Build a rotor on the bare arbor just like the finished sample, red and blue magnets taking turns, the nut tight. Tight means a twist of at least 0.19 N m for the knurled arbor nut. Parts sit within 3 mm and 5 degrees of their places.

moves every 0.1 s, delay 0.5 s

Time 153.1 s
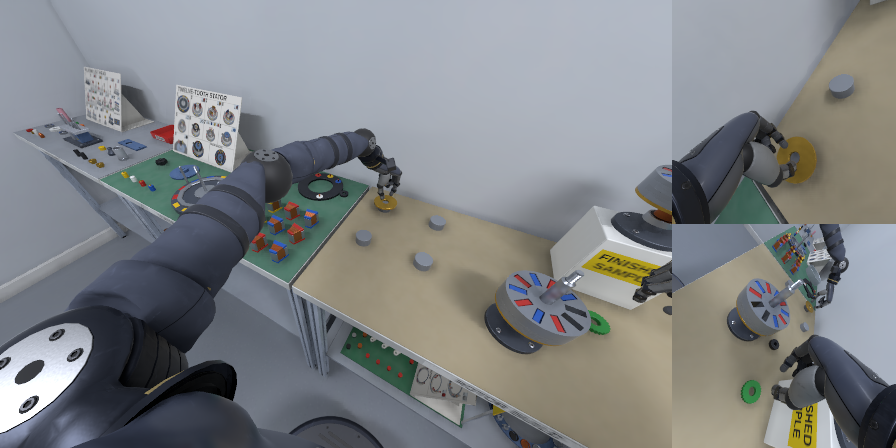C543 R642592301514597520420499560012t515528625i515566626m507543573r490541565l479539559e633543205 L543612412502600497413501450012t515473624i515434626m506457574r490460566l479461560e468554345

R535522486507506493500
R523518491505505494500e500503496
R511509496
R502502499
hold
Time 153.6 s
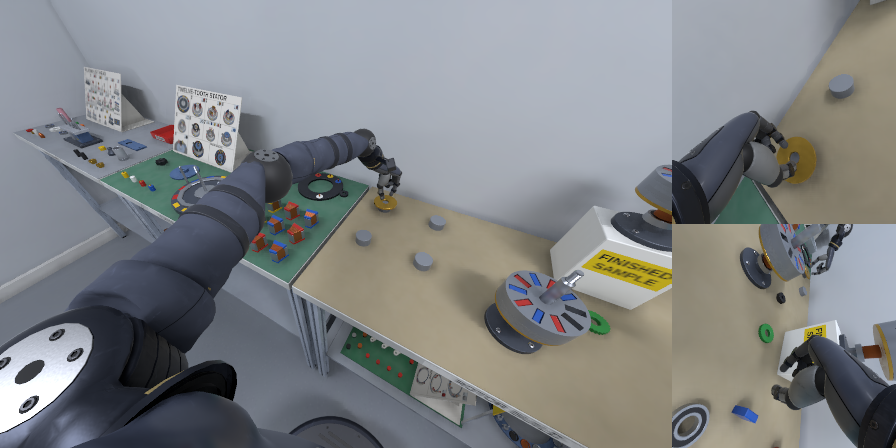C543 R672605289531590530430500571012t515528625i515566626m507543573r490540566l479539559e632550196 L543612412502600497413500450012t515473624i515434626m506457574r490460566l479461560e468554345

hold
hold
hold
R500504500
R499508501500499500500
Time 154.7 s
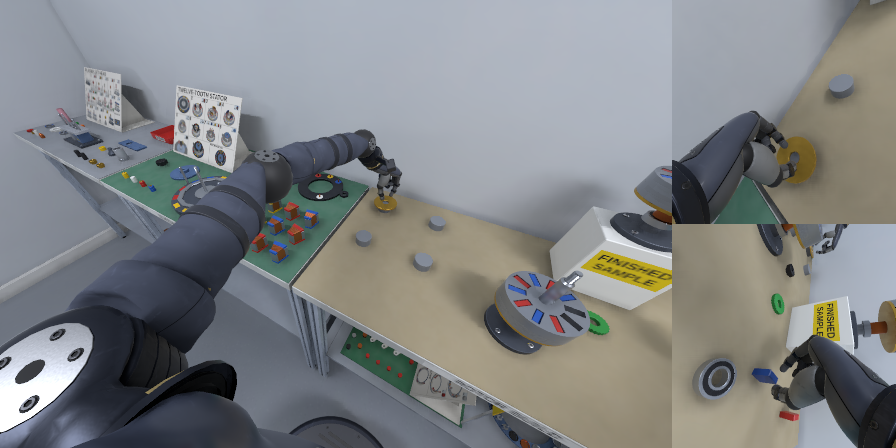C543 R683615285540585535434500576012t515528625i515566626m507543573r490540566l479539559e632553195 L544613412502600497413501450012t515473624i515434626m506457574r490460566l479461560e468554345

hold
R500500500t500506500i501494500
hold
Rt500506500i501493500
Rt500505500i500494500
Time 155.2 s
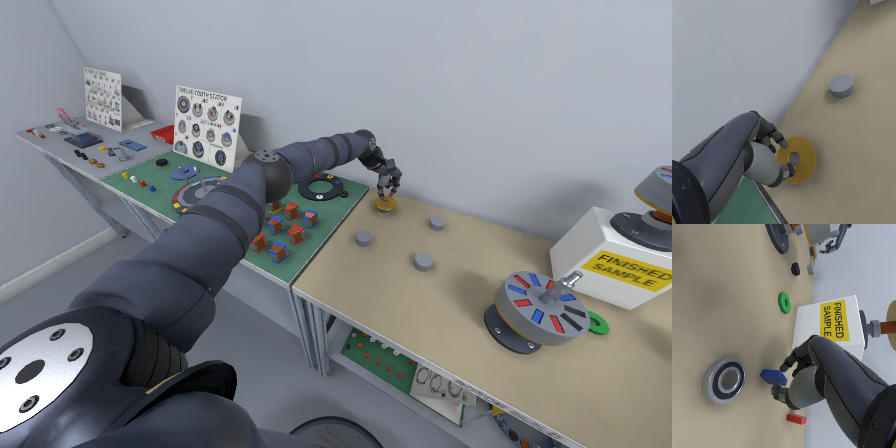C543 R683619285540585535434500575012t515528625i515566626m507543573r490540566l479539559e632555196 L543613412502600497413500450012t515473624i515434626m506457574r490460566l479461560e468554345

Rt500505500i500494500
R500500500t500501499i500497499
Rt500507497i501493497r500500499
Rt501512495i502488495m500500497r500500497l500501498
Rt502516495i503485495l501500497
R500497500m500500497r500500497l501501497
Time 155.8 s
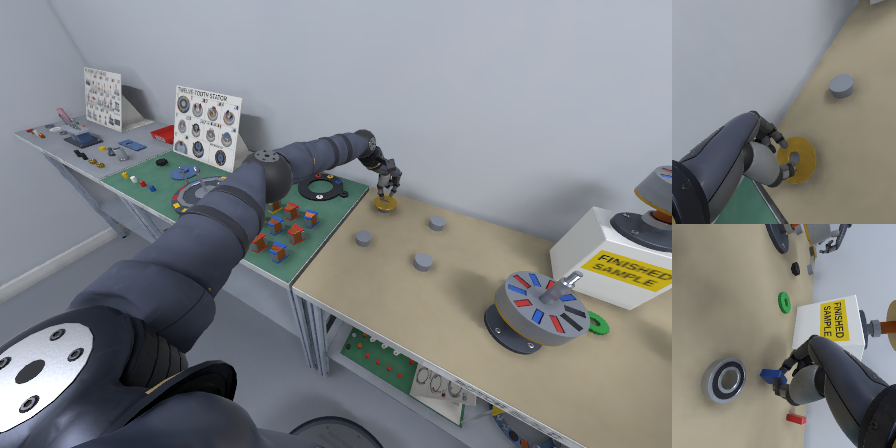C543 R683619285540585535434500575002t515534625i516559626m507543574r490540566l479539559e632555196 L543613412502600497413500450012t515473624i515434626m506457574r490460566l479461560e468554345

R499487500500497500500i502486495m500500497r500500497l501501497
R495474500500493500500t501513495m500500497r500500497
R484461501499486501500m500500497r500500497l500500498
R472453502498479502500m500500497r500500497l500500498
R460454504497476502500e500487503 Le499500500
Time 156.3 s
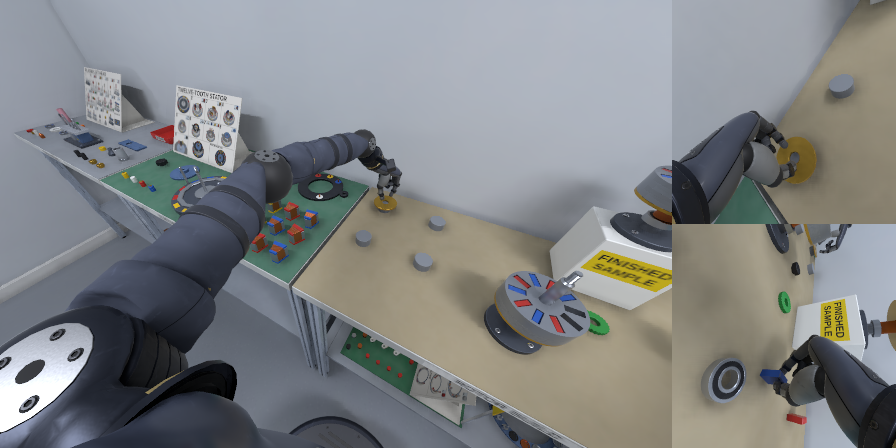C543 R683619285540585535434500575000t515535624i516557625m507543572r490540564l479539558e632555196 L543613412502600497413500450012t515473624i515434626m506457574r490460566l479461560e468554345

R451460505496476502500t502514496m500500497r500501497l500501498e500487502
R445467507496476502500e500491503
R442473508497476502500e500491505
R440478508499476501500m500501498r499501499l500501499
R438483509500476501500
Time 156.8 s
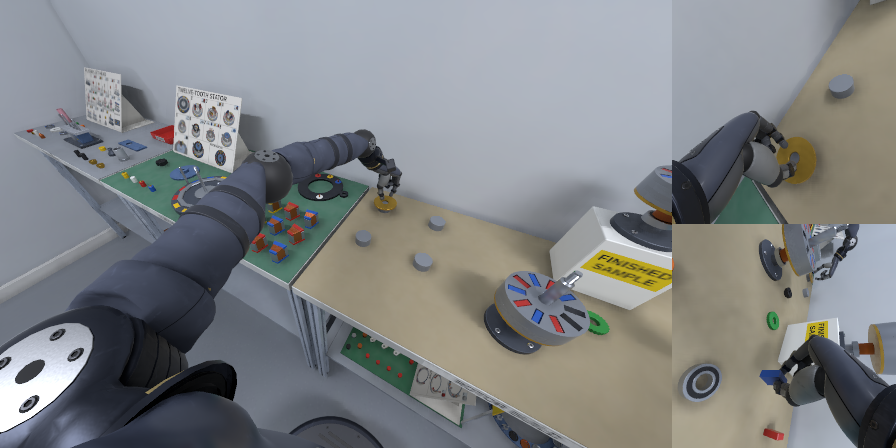C543 R676604286531586541420500560000t515535624i516557626m507544567r490540560l479540554e632552196 L543613412502600497413500450012t515473624i515434626m506457574r490460566l479461560e468554345

R437488509500476501500
R437493510501476501500r500502499
R437498510503476501500
R441502509504477501500e501495516
R453505507504481502500
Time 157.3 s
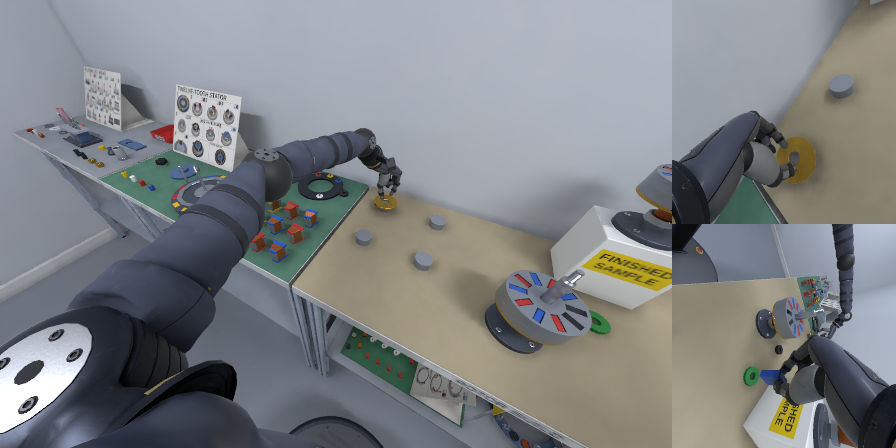C543 R646586290510588546402501520000t515535624i516557626m507544564r490541557l478541552e632545197 L543612412502600497413500450012t515473624i515434626m506457574r490460566l479461560e468554345

R467505505504485502500
R483504502502491502500
hold
hold
hold
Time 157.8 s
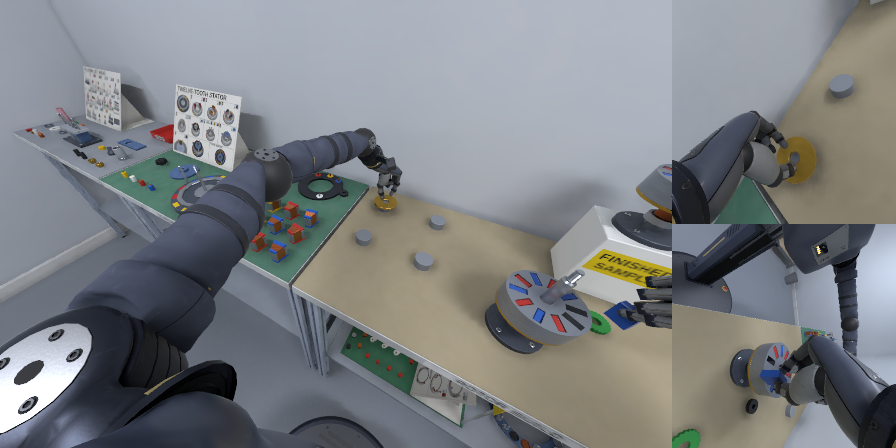C543 R612583295488587549403501476001t515535624i516557626m507545563r490543556l478542551e633544204 L544612412502600497413500450012t515473624i515434626m506457574r490460566l479461560e468553345

R499502499500499500500
R499504499499499501500
R500506499499499501500
R500507499
R500509499
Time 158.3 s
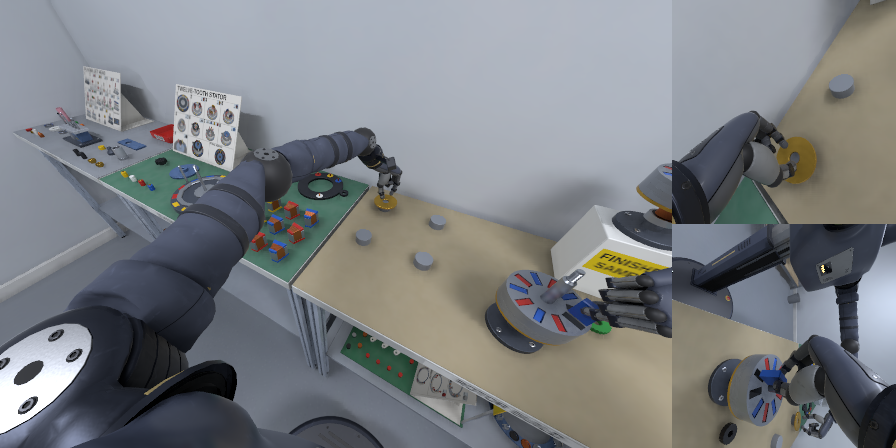C543 R603584297479585549408500462001t515535624i516557626m507545563r490543556l478542551e633544208 L543612412502600497413500450012t515473624i515434626m506457574r490460566l479461560e468553345

R500511499
R500511500
R500509500
R500507500
R500505499
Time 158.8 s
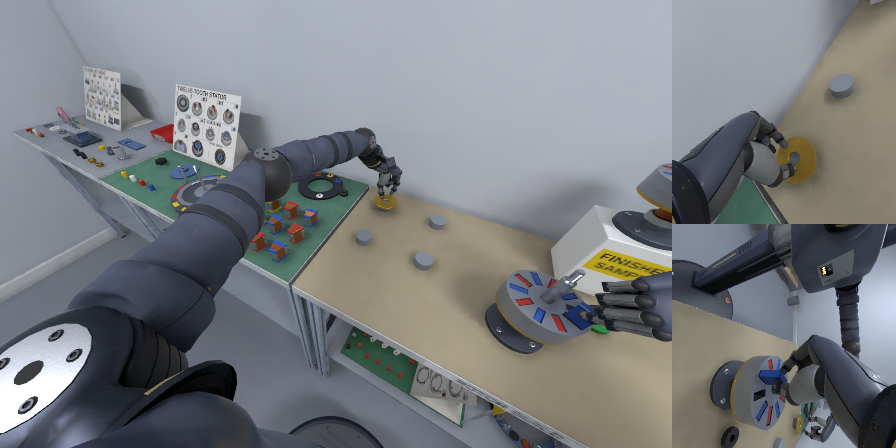C543 R603587296478585548408498461001t515535624i516557626m507545563r490543556l478542551e633544208 L543612412502600497413500450012t515473624i515434626m506457574r490460566l479461560e468553345

hold
hold
hold
R500500500t501507498i501493498
Rt501500500i500500501
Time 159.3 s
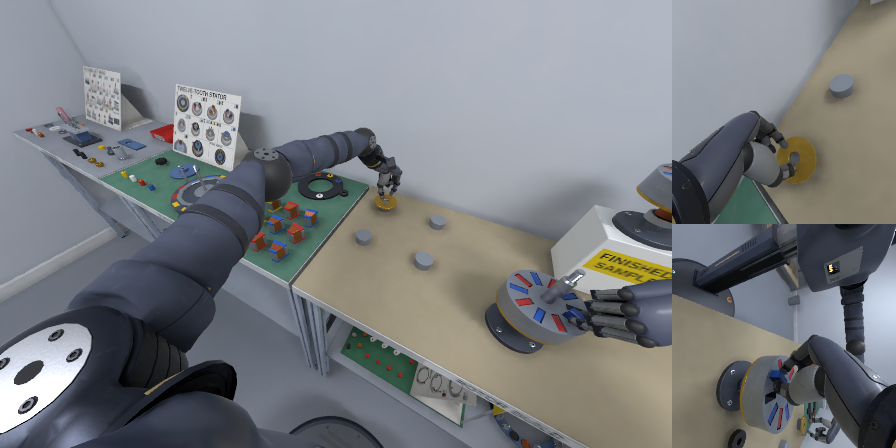C543 R603593296478585548408498461001t515535624i516557626m507545563r490543556l478542551e633546208 L543612412502600497413500450012t515473624i515434626m506457574r490460566l479461560e468553345

R500499500t500498500i500502500
R500496500500501499500t500497500i500503500
R500489500499505499500t500497500i500504499
R500483499497511498500t500494500i499508500m500500502r500499502l500499501
R503482498494522497500t500496500i499506500m500497504r500500504l500500503e498490484
R506484499491532497500m500499507r500499504l501498505
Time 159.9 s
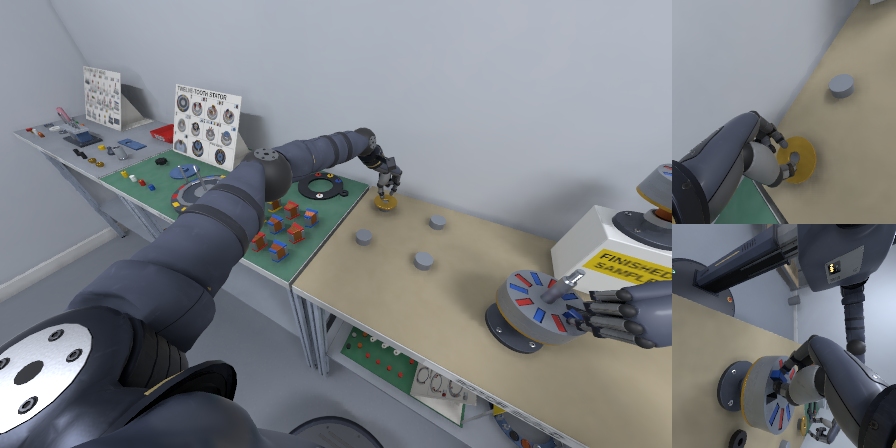C543 R603593296478585548408498461002t515534625i516558626m507545563r490543556l478542551e633546208 L544612412502600497413500450012t515473624i515434626m506457574r490460566l479461560e468553345

R511487499489537498500m500500504r500497504l500499503
R515491499489537499500m499500503r500497504l501497504
R519494500489537500500m499500502r500499504
R522496500488537502500r500500504l501499503
R524497500489537504500m500500502r500500502e499495496
